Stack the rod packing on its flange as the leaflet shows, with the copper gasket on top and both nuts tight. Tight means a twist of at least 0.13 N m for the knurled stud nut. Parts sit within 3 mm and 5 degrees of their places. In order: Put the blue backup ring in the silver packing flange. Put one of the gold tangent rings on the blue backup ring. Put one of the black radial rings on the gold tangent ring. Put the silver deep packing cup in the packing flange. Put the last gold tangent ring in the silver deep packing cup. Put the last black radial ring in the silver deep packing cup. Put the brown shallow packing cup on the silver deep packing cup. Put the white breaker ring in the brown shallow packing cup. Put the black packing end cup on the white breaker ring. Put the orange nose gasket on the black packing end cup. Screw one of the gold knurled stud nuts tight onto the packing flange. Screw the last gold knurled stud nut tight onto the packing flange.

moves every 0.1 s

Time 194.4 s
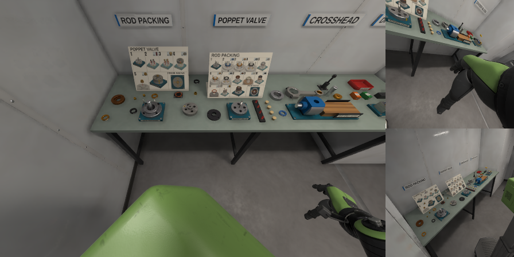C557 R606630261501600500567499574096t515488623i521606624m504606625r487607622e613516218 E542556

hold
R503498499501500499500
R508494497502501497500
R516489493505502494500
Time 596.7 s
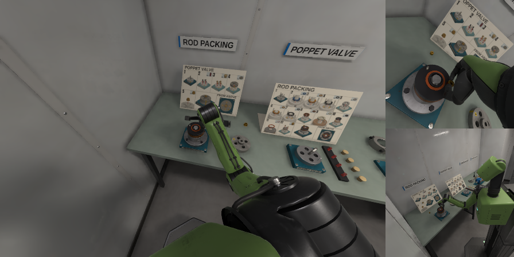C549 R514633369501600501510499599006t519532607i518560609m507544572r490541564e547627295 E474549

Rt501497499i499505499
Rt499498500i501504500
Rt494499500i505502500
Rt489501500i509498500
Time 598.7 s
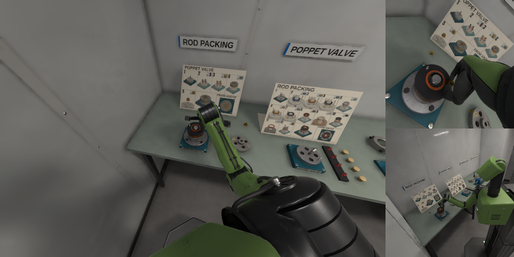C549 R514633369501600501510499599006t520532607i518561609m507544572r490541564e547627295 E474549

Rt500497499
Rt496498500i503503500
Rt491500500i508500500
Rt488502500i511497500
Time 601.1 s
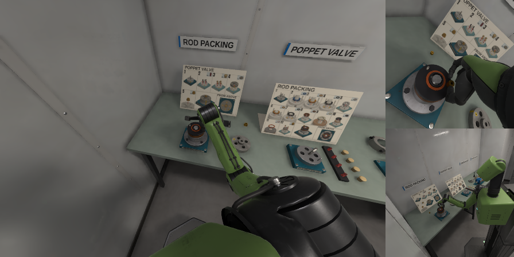C549 R514633369501600501510499599009t511530606i526564608m507544572r490541564e547627295 E474549

Rt494504500i505495500
Rt501507499i499492499
Rt506510498i495490497
Rt507511497i494490496
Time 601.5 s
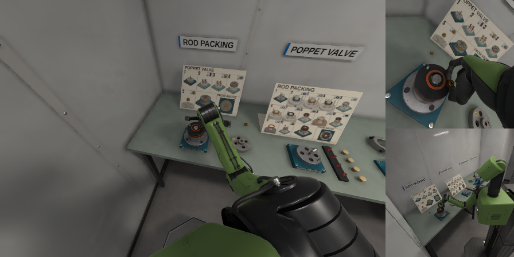C549 R514633369501600501510499599001t508534607i527555608m507544572r490541564e547627295 E474549

Rt507508497i496494497
Rt507508496i496494496
Rt508508496i496494496
Rt508508496i496494496
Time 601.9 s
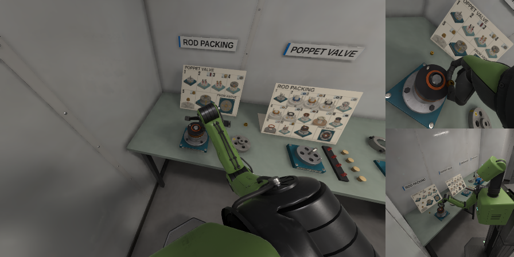C549 R514633369501600501510499599003t512533607i525557609m507544572r490541564e547627295 E474549

Rt508508495i496494495
Rt507509495i496493495
Rt507509495
hold
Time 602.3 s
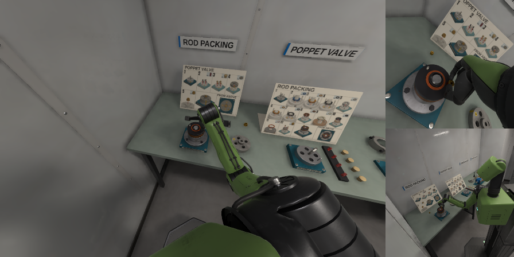C549 R514633369501600501510499599005t517533607i520560609m507544572r490541564e547627295 E474549

hold
Rt501499499i499502499
Rt500497499i498505500
Rt499497499i499505500
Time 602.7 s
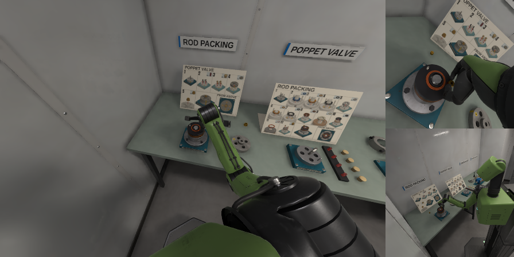C549 R514633369501600501510499599009t519530606i518563609m507544572r490541564e547627295 E474549

Rt495499500i504503500
Rt491501500i509499500
Rt489502500i511496500
Rt491503500i507495500
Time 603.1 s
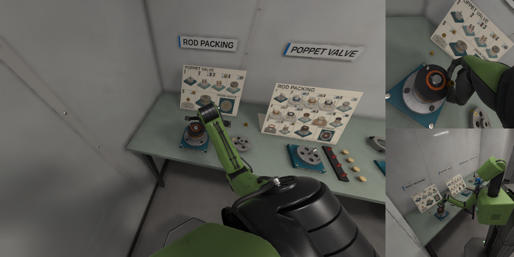C549 R514633369501600501510499599009t511530606i527563609m507544572r490541564e547627295 E474549

Rt497506500i501493499
Rt504509498i496491497
Rt507511497i494490496
Rt508509497
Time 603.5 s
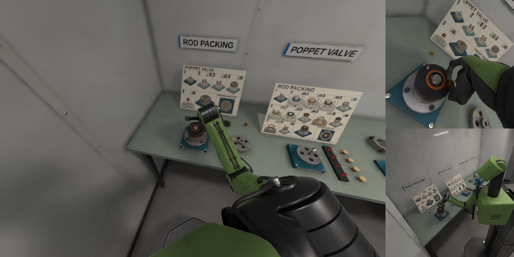C549 R514633369501600501510499599001t508534607i527555607m507544572r490541564e547627295 E474549

hold
Rt508507496i496494496
hold
Rt508508496i495494496
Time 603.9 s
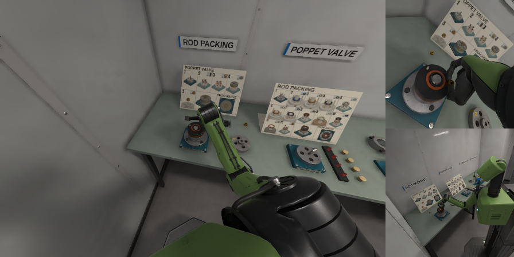C549 R514633369501600501510499599002t512534607i525557609m507544572r490541564e547627295 E474549

Rt507508495
Rt508509495i496493495
hold
Ri499491495
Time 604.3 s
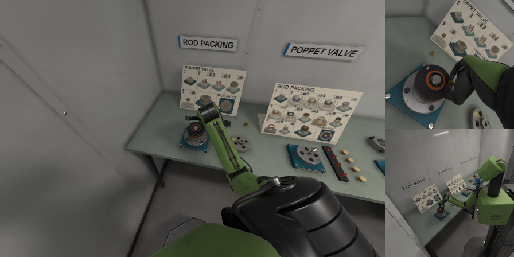C549 R514633369501600501510499599005t519533607i519560609m507544572r490541564e547627295 E474549

Rt501499499i498501499
Rt501498499i499504499
Rt500497500i499505500
Rt497498500i502504500
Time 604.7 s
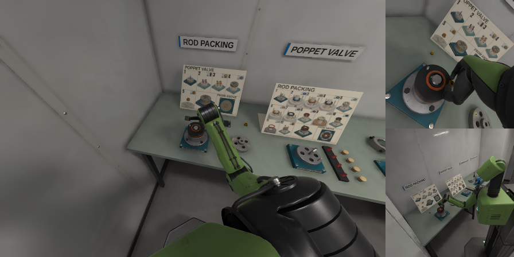C549 R514633369501600501510499599009t520530607i518564609m507544572r490541564e547627295 E474549

Rt492499500i507500500
Rt488501500i510497500
Rt489503500i509496500
Rt495505499i504495499
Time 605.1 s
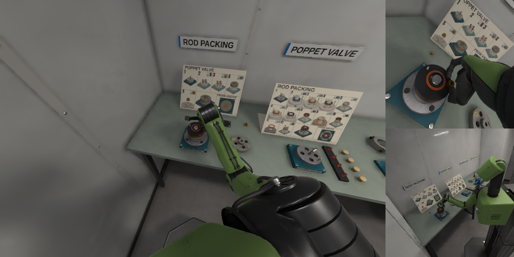C549 R514633369501600501510499599008t508530607i528562609m507544572r490541564e547627295 E474549

Rt502508499i498492498
Rt507511497i495489496
Rt509509498i495491497
hold
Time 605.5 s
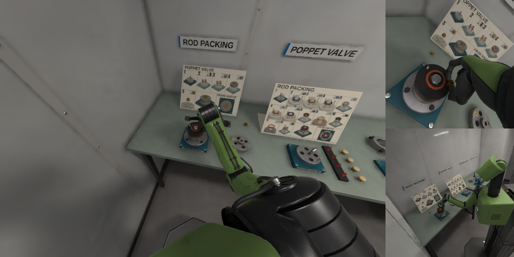C549 R514633369501600501510499599001t509534607i527555608m507544572r490541564e547627295 E474549

Rt507508497i495495497
Rt507508496
Rt508508495
R500502501t508509495i496494496
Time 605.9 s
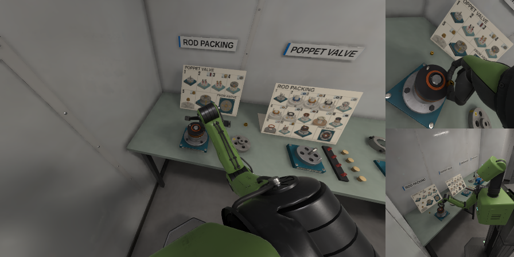C549 R514633369501600501510499599003t513533607i524558609m507544572r490541564e547627295 E474549

Rt508509495
Rt506509495i496492495
Rt505509495
Rt502499499i499500499
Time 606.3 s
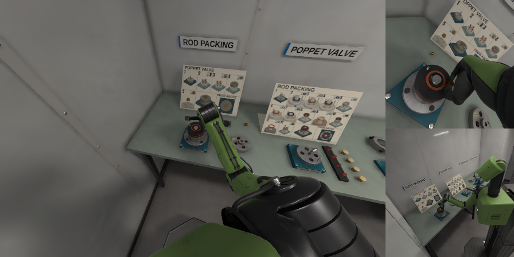C549 R513633369501600501510499599005t519533607i518560609m507544572r490541564e547627295 E474549

Rt501498499i500503499
Rt501497499i500505499
Rt498498500i500504500
Rt494499500i505502500
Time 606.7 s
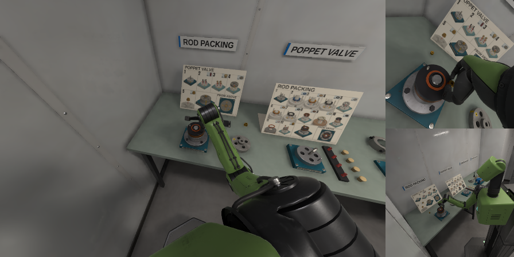C549 R514633369501600501510499599010t519530606i518565608m507544572r490541564e547627295 E474549

Rt489501500i509498500
Rt488502500i510496500
Rt492503500i506495500
Rt499506499i500493499
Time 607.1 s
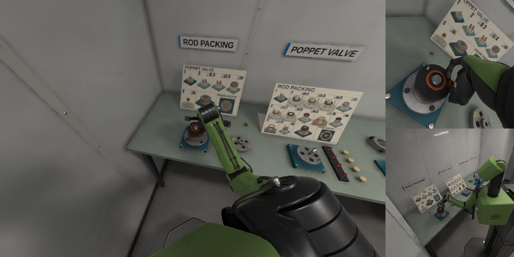C549 R514633369501600501510499599006t506532606i529560608m507544572r490541564e547627295 E474549

Rt505510498i495490497
Rt507512497i494490496
Rt508508498
Rt508508497i497494497
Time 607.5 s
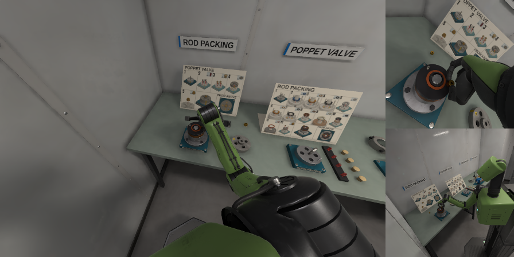C549 R514633369501600501510499599001t509534607i526556608m507544572r490541564e547628295 E474549

Ri497494496
Rt508508496i496494496
Rt508508495
Rt508509495i495493495
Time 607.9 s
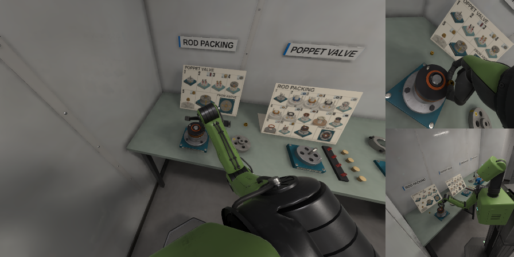C549 R514633369501600501510499599003t514533607i523559609m507544572r490541564e547628295 E474549

Rt507509495
Rt506509495i498492495
hold
Rt501499499i499501499
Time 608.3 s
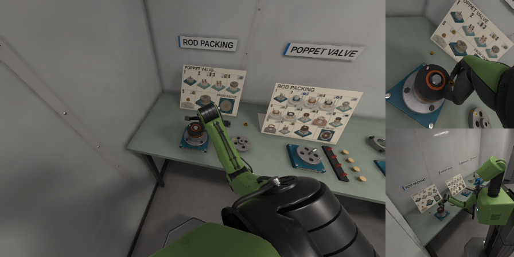C549 R513633369501600501510499599005t520532607i519560609m507544572r490541564e547627295 E474549

Rt501497499i499504499
Rt500497500i499505500
Rt496498500i503503500
Rt491500500i508500500
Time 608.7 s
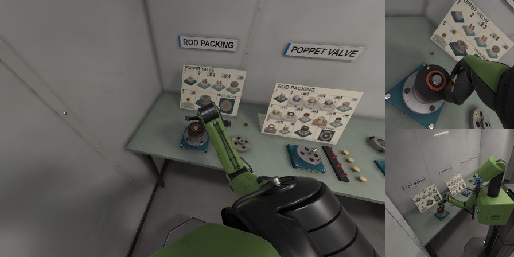C549 R514633369501600501510499599010t517529606i520565608m507544572r490541564e547627295 E474549

Rt488502500i511497500
Rt490503500i508495500
R500500500t496505499i502494499
Rt503509498i497491497
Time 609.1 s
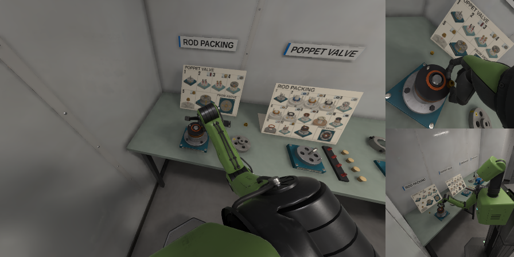C549 R514633369501600501510499599004t507532606i528559608m507544572r490541564e547627295 E474549

Rt507511497i494490496
Rt508509498
hold
Rt507508497
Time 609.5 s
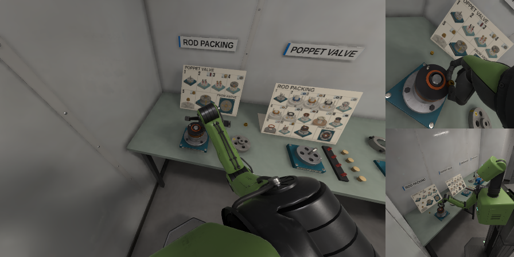C549 R514633369501600501510499599001t510534607i526556608m507544572r490541564e547628295 E474549

Rt508508496i496494496
Rt508508495i495494496
Rt508508495
Rt507509495i496493496
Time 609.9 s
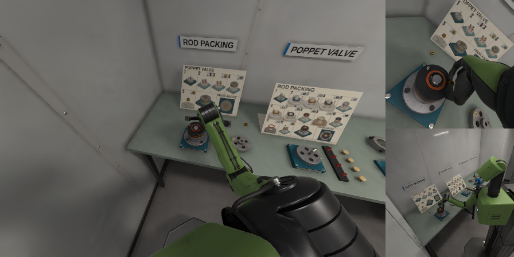C549 R514633369501600501510499599004t516533608i521560609m507544572r490541564e547627295 E474549

Rt506509495
hold
Rt501499499i499500499
Rt501498499i500503500
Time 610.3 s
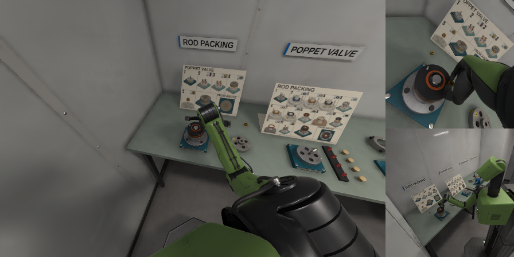C549 R514633369501600501510499599006t519532607i518560609m507544572r490541564e547627295 E474549

Rt500497499i499505500
Rt498498500i502504500
Rt493499500i506501500
Rt489501500i510498500
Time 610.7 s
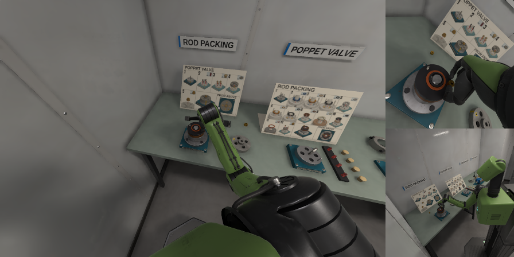C549 R514633369501600501510499599010t515529606i522564609m507544572r490541564e547627295 E474549

Rt489503500i510496500
Rt494504500i505495499
Rt501507499i499492498
Rt505510497i494490496
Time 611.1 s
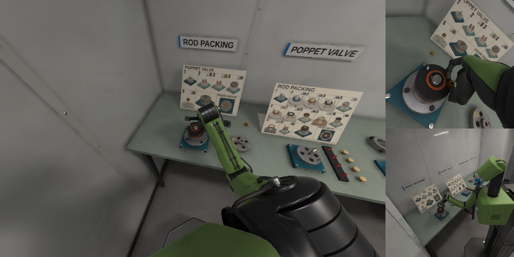C549 R514633369501600501510499599002t508533607i528557608m507544572r490541564e547627295 E474549

Rt507511497i494490496
Rt507508498i496495498
Rt507508497
Rt508508496i496494496
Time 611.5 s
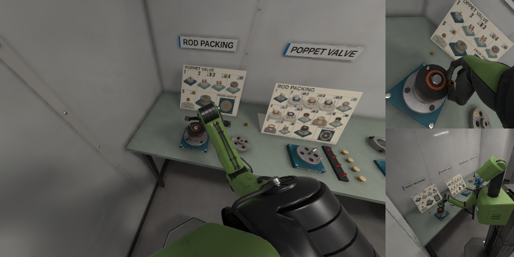C549 R514633369501600501510499599002t510534608i525556609m507544572r490541564e547628295 E474549

hold
Rt508508495i496494495
Rt508509495
Ri496492496
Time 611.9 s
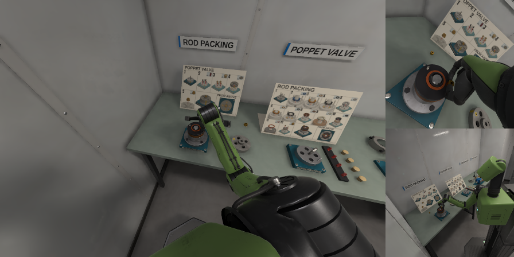C549 R514633369501600501510499599004t516533607i521560609m507544572r490541564e547628295 E474549

Rt505509495
hold
Rt501499499i500502499
Rt501497499i500505499
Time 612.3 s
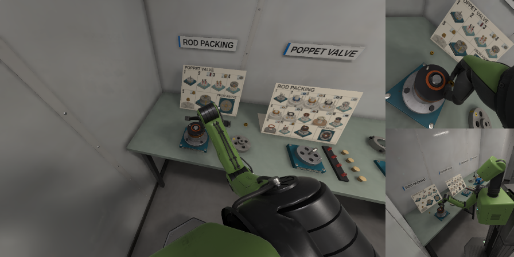C549 R514633369501600501510499599005t520532607i518560609m507544572r490541564e547627295 E474549

Rt499497499
Rt495498500i504503500
Rt490501500i509499500
Rt488502500i511496500
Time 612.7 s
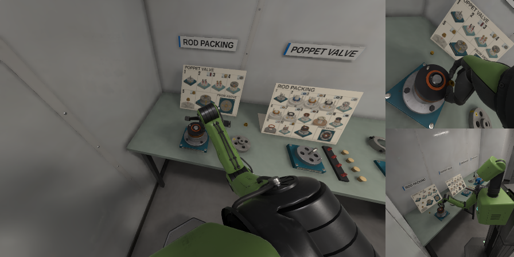C549 R514633369501600501510499599009t512530606i525564609m507544572r490541564e547627295 E474549

R500500500t491503500i507495500
Rt498506499i501494499
Rt504509498i495491497
Rt507511497i494490496
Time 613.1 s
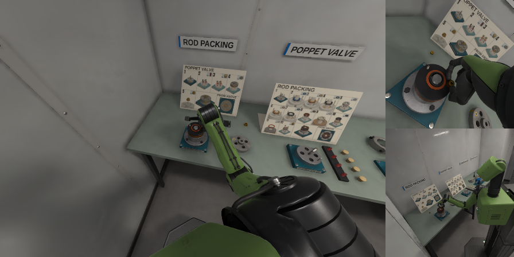C549 R514633369501600501510499599001t508534606i526556607m507544572r490541564e547628295 E474549

Rt508509498
hold
Rt507508496i496494496
Rt508508496
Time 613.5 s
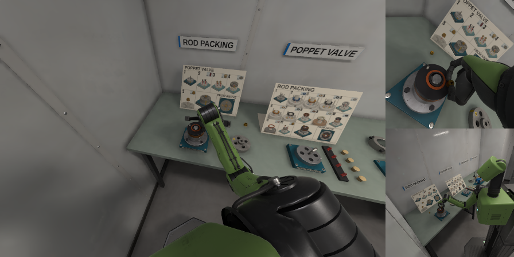C549 R514633369501600501510499599002t510534607i525557608m507544572r490541564e547628295 E474549

Rt508508495i495494496
Rt508508495
Rt508509495i496493496
hold
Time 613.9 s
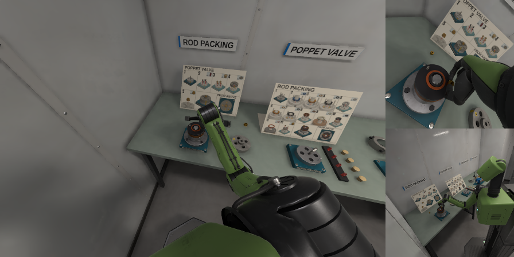C549 R514633369501600501510499599004t516533607i521560609m507544572r490541564e547628295 E474549

Rt505509495
Rt501499499i498501499
Rt501498499i499504499
Rt500497499i499505499
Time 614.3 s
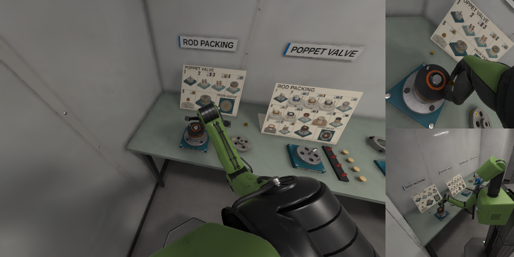C549 R514633369501600501510499599008t519531606i518562608m507544572r490541564e547627295 E474549

Rt497498500i502504500
Rt492500500i507500500
Rt489502500i511497500
Rt489502500i509496500
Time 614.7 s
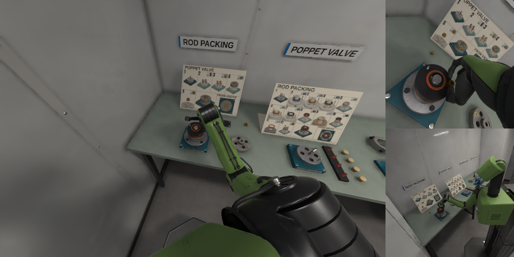C549 R514634369501600501510499599008t510530606i527563608m507544572r490541564e547628295 E474549

Rt495504500i504494500
Rt502508499i498492498
Rt507511497i494489496
Rt508509497
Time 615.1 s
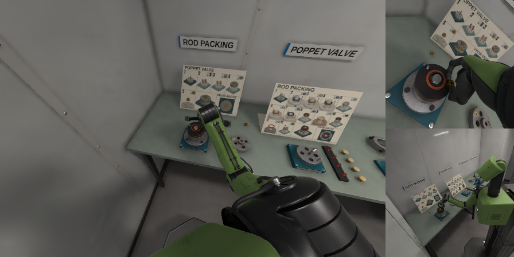C549 R514633369501600501510499599001t508534607i527555607m507544572r490541564e547628295 E474549

Rt507508497
Rt507508497i496494497
Rt507508496
Rt508508495i495494496
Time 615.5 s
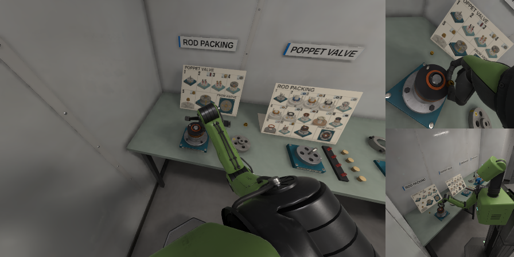C549 R514633369501600501510499599002t511534607i525557609m507544572r490541564e547628295 E474549

Rt508508495i495494496
Rt508509495
Rt507509495i497492495
hold
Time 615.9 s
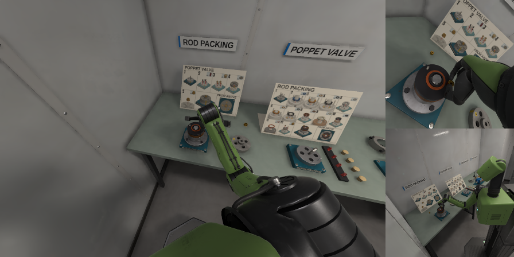C549 R514633369501600501510499599005t517533607i520560609m507544572r490541564e547628295 E474549

Rt502499499i499500499
Rt501498499i500503499
Rt501497499i500505499
Rt498498500i500504500
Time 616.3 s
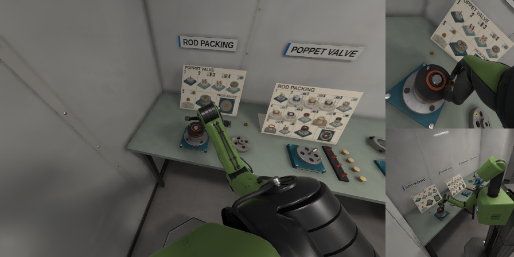C549 R514634369501600501510499599009t520530606i518564608m507544572r490541564e547627295 E474549

Rt494499500i505502500
Rt489501500i509498500
Rt488502500i510496500
Rt492503500i506495500
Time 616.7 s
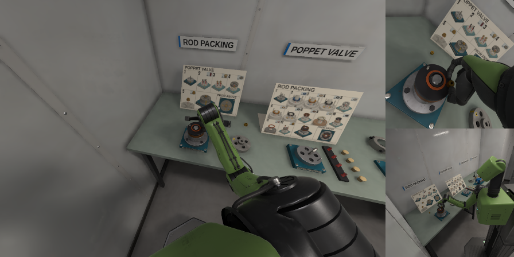C549 R514634369501600501510499599008t507531606i528562608m507544572r490541564e547628295 E474549

Rt499506499i500493499
Rt506510498i496490497
Rt507512497i494490496
Rt508509497
